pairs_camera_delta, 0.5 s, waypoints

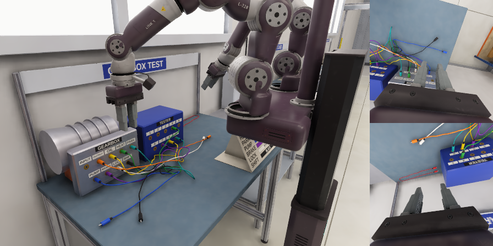R 116 -191 1176, -43 63 64, -66 27 -70, 45. L -170 5 689, 1 93 36, -61 29 -74, 25. Base. Camera 1431, 0 -93 -36

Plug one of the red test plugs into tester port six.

R: position x=+0 y=+0 z=-1 | L: position x=+0 y=+1 z=-1 | base forward=+0 left=-45 turn_left=+0.0
